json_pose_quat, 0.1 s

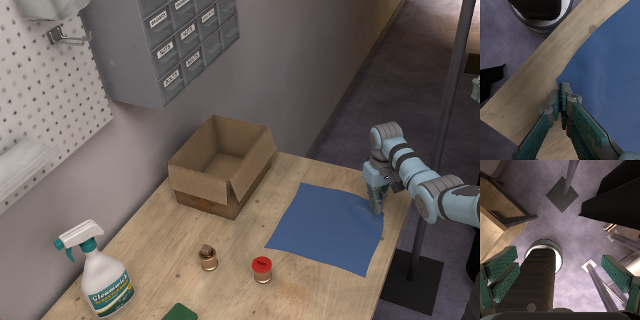R 552 -213 1126, 0 0 -100, 0 -100 0, 120. L 497 156 918, 0 0 -100, -3 100 0, 2. Camera -279 694 1855, 75 -17 -64, -30 -95 -10
{"right": {"position": [0.552, -0.213, 1.126], "rotation": [0.001, -1.000, 0.000, 0.000], "gripper": 0.120}, "left": {"position": [0.497, 0.156, 0.918], "rotation": [0.001, -0.016, 1.000, 0.002], "gripper": 0.002}}

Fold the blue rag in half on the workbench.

{"right": {"position": [0.553, -0.212, 1.126], "rotation": [0.000, -1.000, 0.000, 0.001]}, "left": {"position": [0.497, 0.158, 0.914], "rotation": [0.000, -0.016, 1.000, 0.001], "gripper": 0.000}}
